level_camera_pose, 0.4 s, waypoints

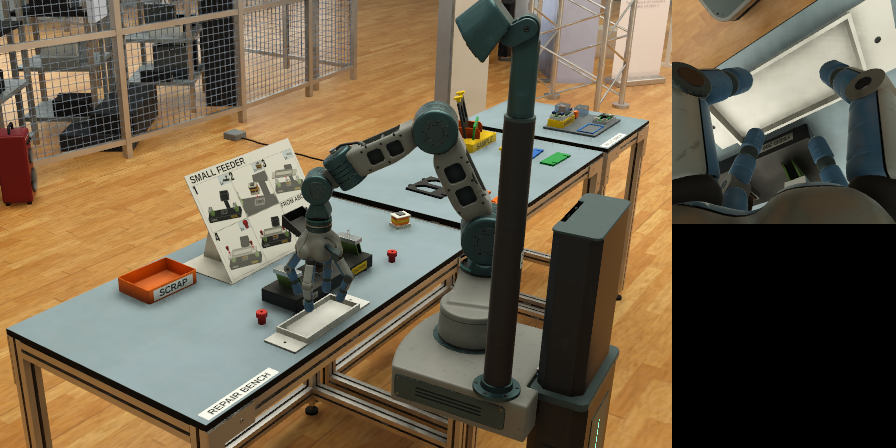R -37 912 1796, 0 100 0, -93 0 36, 84, tips 0 -52 158, 58 0 164, 0 52 157, -44 0 165. Base. Camera 995, 0 38 92, 100 0 0
R491728699500600500407500536084t500500500i500500500m500500500r500500500 B500500500

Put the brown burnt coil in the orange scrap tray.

R492725704490599506419489557084i487500496r540500487
